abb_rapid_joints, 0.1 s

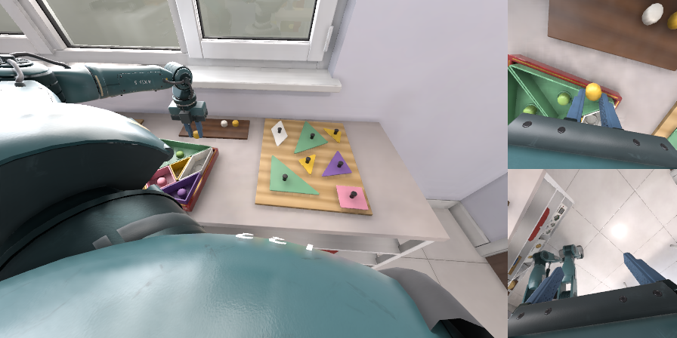R joints 48 91 -18 125 -71 113 -142, 287 -385 310, 0 0 -100, 0 -100 0, 110. L joints 79 89 -94 89 -91 75 -143, 363 561 87, 0 1 -100, 60 -80 -1, 26. Torso joints 342. Base. Head 40 50. Camera 88 49 526, 49 41 -77, 64 -77 0
T_ROB_R: MoveAbsJ [47.9,91.5,-18.1,125.0,-70.9,113.4,-141.8], vmax, fine, tool0;
T_ROB_R: g_MoveTo 110.0;
T_ROB_L: MoveAbsJ [79.1,89.3,-93.9,89.3,-90.6,75.1,-142.8], vmax, fine, tool0;
T_ROB_L: g_MoveTo 26.2;
Set_torso [342.2];
Set_base [0.0,0.0,0.0];
Set_head [39.9,50.0];

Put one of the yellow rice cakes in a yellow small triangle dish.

T_ROB_R: MoveAbsJ [47.9,91.5,-18.1,125.1,-70.9,113.4,-141.8], vmax, fine, tool0;
T_ROB_L: MoveAbsJ [77.4,96.0,-94.0,96.3,-90.7,73.8,-143.8], vmax, fine, tool0;
T_ROB_L: g_MoveTo 23.8;
